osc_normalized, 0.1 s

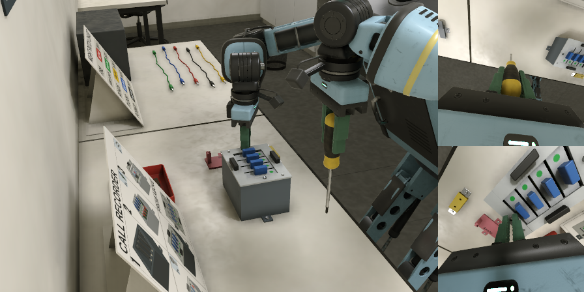R 477 -65 120, 0 0 -100, 49 87 0, 8. L 435 313 312, -1 0 -100, 1 -100 0, 29. Base. Camera 794 965 702, -20 -85 -48, -97 25 -4

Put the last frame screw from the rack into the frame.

[0.000, 0.000, 0.000, -0.001, -0.001, -0.220, 0.90, 0.000, 0.000, 0.000, 0.000, 0.000, 0.000, 1.00, 0.000, 0.000, 0.000]
